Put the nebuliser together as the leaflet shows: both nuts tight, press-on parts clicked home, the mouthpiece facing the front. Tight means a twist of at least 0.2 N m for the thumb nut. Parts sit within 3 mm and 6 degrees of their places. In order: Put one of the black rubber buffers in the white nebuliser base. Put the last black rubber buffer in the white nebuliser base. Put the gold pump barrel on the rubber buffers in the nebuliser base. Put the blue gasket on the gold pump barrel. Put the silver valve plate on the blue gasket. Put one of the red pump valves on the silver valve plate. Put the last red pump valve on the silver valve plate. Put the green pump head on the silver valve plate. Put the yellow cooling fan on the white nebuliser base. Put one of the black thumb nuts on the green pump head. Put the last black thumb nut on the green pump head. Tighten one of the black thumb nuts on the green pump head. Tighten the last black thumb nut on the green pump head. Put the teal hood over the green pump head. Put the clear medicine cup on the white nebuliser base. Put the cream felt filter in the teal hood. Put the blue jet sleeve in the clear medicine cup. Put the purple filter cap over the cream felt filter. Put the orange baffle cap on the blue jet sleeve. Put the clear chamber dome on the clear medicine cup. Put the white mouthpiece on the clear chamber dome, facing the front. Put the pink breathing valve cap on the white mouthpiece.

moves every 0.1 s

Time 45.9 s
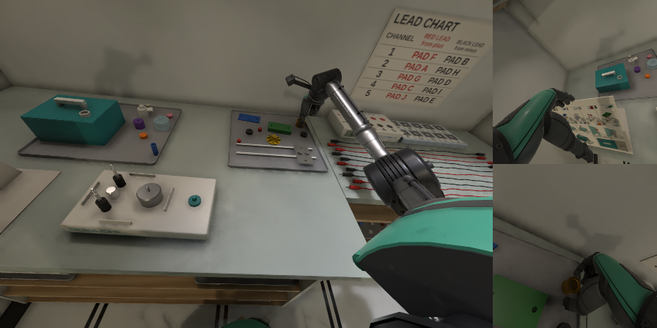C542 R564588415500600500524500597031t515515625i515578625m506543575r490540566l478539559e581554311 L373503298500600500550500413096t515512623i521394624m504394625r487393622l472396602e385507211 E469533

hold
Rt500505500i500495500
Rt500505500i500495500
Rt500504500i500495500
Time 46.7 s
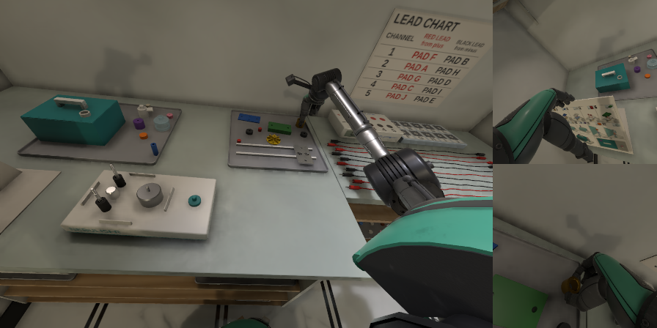C542 R564588415500600500524500597017t515525625i515570626m506543575r490540566l478539559e581554311 L373503298500600500550500413096t515512623i521394624m504394625r487393622l472396602e385507211 E469533

R500500500t501511497i502488497m500500497r500500498l501500498
Rt501516495i502482495r500500497
Rt501517495i502482495m500500497r500500497l501500497
Rt501518495i502482495m500500497r500500497
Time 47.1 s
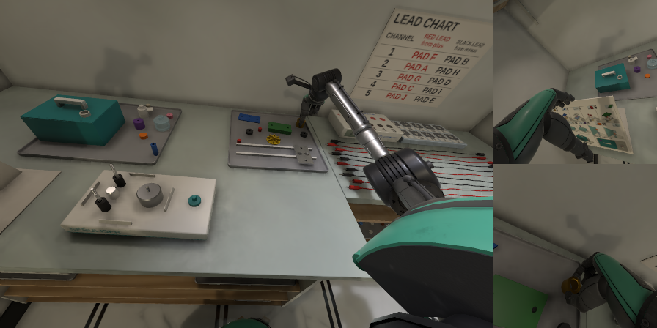C542 R564588415500600500524500597015t515526624i515568625m506543571r490540563l479539557e581554311 L373503298500600500550500413096t515512623i521394624m504394625r487393622l472396602e385507211 E469533

R500492499m500500497r500500497l500500498
R499479499500498500500m500500497r500500497l500500498
R492465493500495500500m500500497r500500497l500500498
R479457481500490500500e511490498
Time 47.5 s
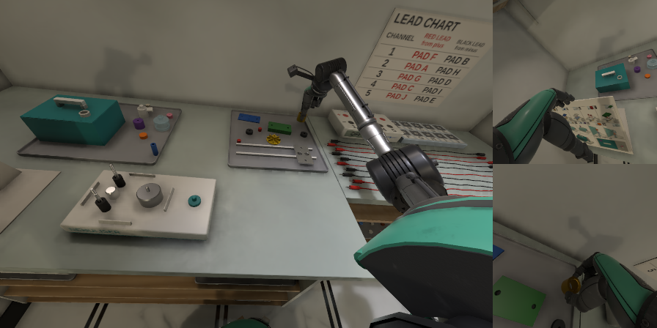C542 R561579413500600500519500598015t515526624i515568625m506544567r491539560l479540554e581553311 L373503298500600500550500413096t515512623i521394624m504394625r487393622l472396602e385507211 E469533

R465461470500485500500m500500497r500501497l500501498e515494494
R455472462500481500500e515499492
R449483458499478500500m500500497l500501498e512503491
R447488457499476500500
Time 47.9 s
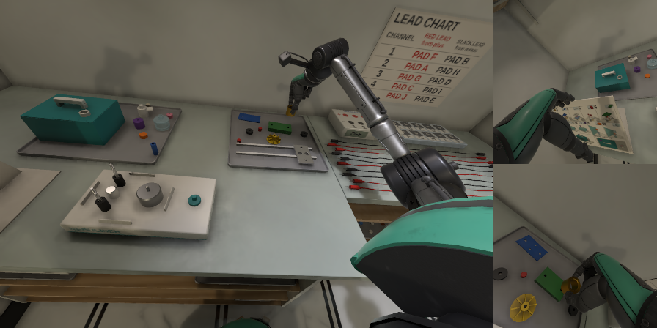C542 R543568398500600501492499600015t515526624i515568625m507544564r491540557l479541552e588551308 L373503298500600500550500413096t515512623i521394624m504394625r487393622l472396602e385507211 E469533

R447490457499474501500m500501498r499501499l500501499
R447491456499472501500
R447491456499470501500
R446492456499469500500m500501500r500502499
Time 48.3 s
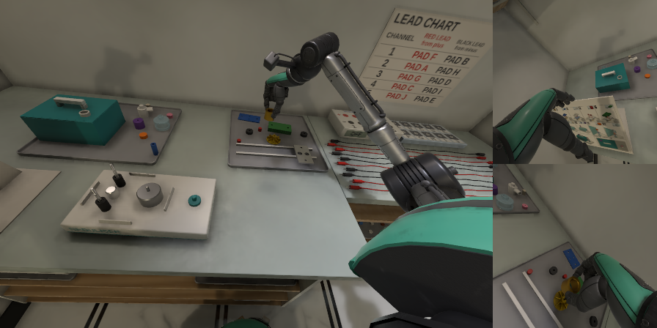C542 R521564380500600501454499589016t515526624i515568625m507544563r490541557l478542551e588553307 L373503298500600500550500413096t515512623i521394624m504394625r487393622l472396602e385507211 E469533

R447491456500469501500
R447491457500468501500
R447491457499468501500
R447491457499467500500
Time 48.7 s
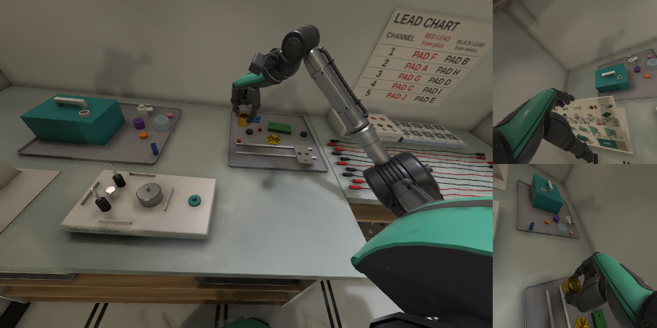C542 R500560363499600501420499560016t515526624i515568625m507545563r490543556l478542551e581556310 L373503298500600500550500413096t515512623i521394624m504394625r487393622l472396602e385507211 E469533

R447491457499467501500
R447491457499468501500
R447491456499468501500
R447490456500469500500
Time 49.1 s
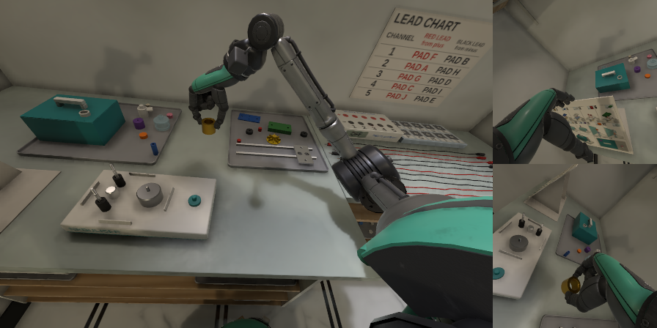C542 R478557345499600500402499519016t515526624i515568625m507545563r490543556l478542551e567558315 L373503298500600500550500413096t515512623i521394624m504394625r487393622l472396602e385507211 E469533

R447490457500470501500
R447490457499472501500
R448491457499474501500
R448491457500475500500
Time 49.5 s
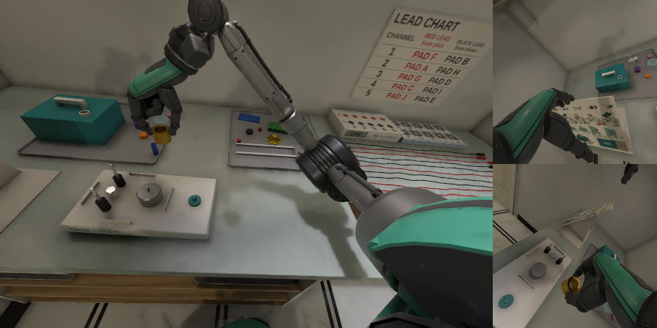C542 R457553327498600499402498480016t515526624i515568625m507545563r490543556l478542551e547556318 L373503298500600500550500413096t515512623i521394624m504394625r487393622l472396602e385507211 E469533

R448495457500478500500
R448502458500480501500
R456517465500484501500
R470535476500487501500
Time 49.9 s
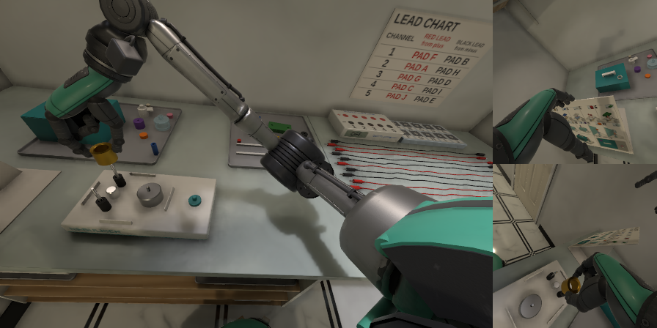C542 R437556311499600499411498454016t515526624i515568625m507545563r490543556l478542551e528553316 L373503298500600500550500413096t515512623i521394624m504394625r487393622l472396602e385507211 E469533

R485541488499492501500
R495535496
R500522499
R501510500
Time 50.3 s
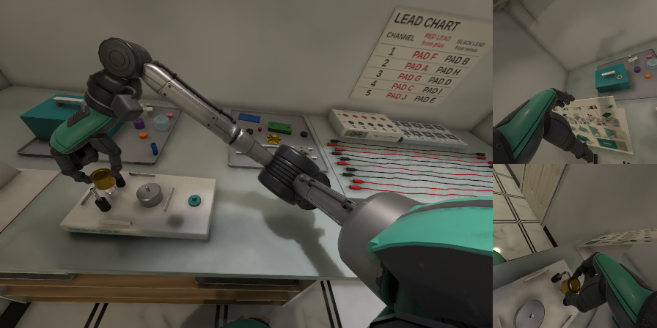C542 R435569309498600498414497450016t515526624i515568625m507545563r490543556l478542551e527560312 L373503298500600500550500413096t515512623i521394624m504394625r487393622l472396602e385507211 E469533

R501502500
hold
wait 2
R500500500501500501500
R500502500502500503500
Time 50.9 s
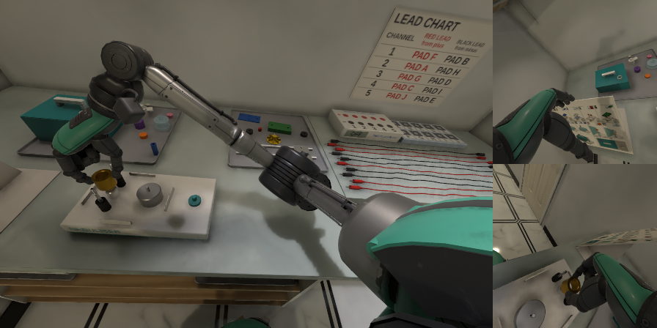C542 R435570309497600498413497450016t515526624i515568625m507545563r490543556l478542551e528561312 L373503298500600500550500413096t515512623i521394624m504394625r487393622l472396602e385507211 E469533

R501503499
R501504499
R500505500
R500506500t500517496i503482495
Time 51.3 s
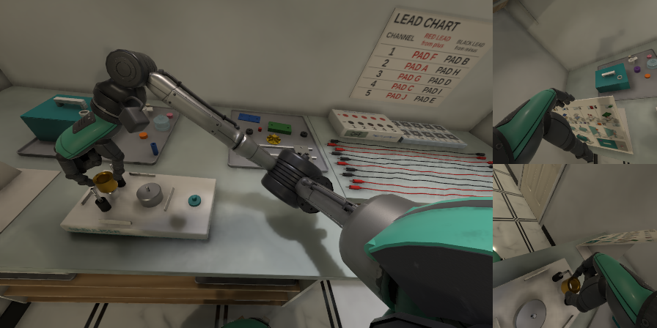C542 R435571309495600500414496450016t515526624i515568625m507545563r490543556l478542551e529562312 L373503298500600500550500413096t515512623i521394624m504394625r487393622l472396602e385507211 E469533

R500505500
R500505500500500501500
R500504500
R501503500
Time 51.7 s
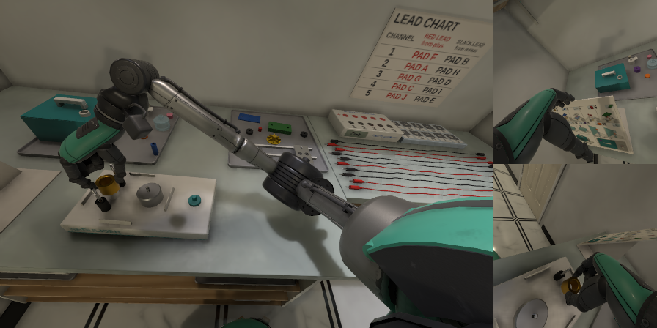C542 R434574309494600500414495450016t514525624i515568625m507545563r490543556l478542551e530564312 L373503298500600500550500413096t515512623i521394624m504394625r487393622l472396602e385507211 E469533

R501502499
R500502499
R500503500
R500503500
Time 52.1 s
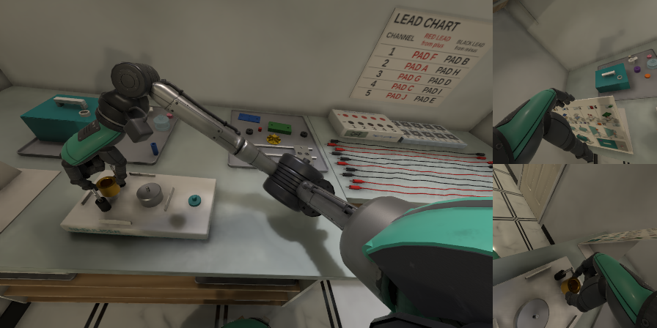C542 R434575309494600500414495450016t514525624i515568625m506545563r490543556l478542551e530564311 L373503298500600500550500413096t515512623i521394624m504394625r487393622l472396602e385507211 E469533

R500504500
R500504499
R500504500
R500503500
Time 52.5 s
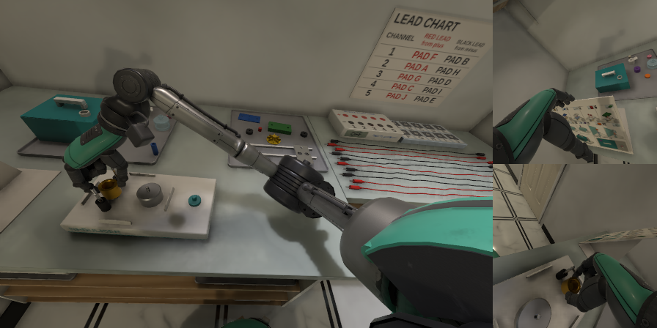C542 R434577309494600500414495450016t514525624i515568625m506545563r490543556l478542551e531565311 L373503298500600500550500413096t515512623i521394624m504394625r487393622l472396602e385507211 E469533

R500503500
R500503499t502518495
R500503499
R500502500
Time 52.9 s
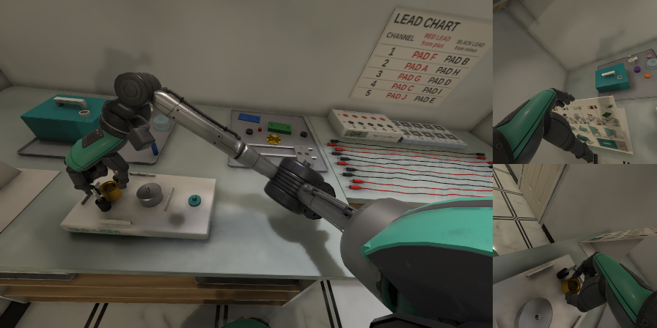C542 R434579309494600500414495450016t514525624i515568625m506545563r490543556l478542551e531566311 L373503298500600500550500413096t515512623i521394624m504394625r487393622l472396602e385507211 E469533

R500502500
R500502500
R500503500
R500504500
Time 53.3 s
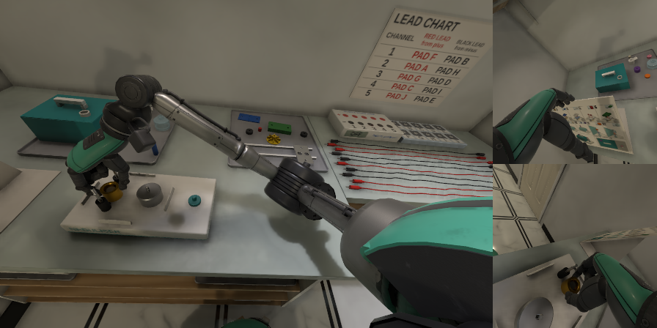C542 R434579309494600500414495450016t515526624i515568625m506545563r490543556l478542551e531566311 L373503298500600500550500413096t515512623i521394624m504394625r487393622l472396602e385507211 E469533

R500499500
hold
hold
hold
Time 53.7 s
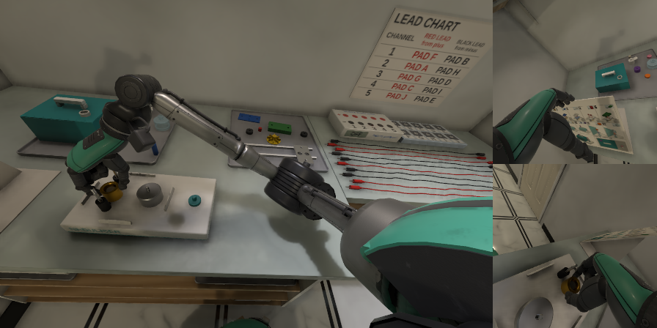C542 R434579309494600500414495450016t515526624i515568625m506545563r490543556l478542551e531566311 L373503298500600500550500413096t515512623i521394624m504394625r487393622l472396602e385507211 E469533

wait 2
R500500500t501514496i502486496
Rt501505499i501495499
Rt500499500i500501500
Rt500499500i500501500
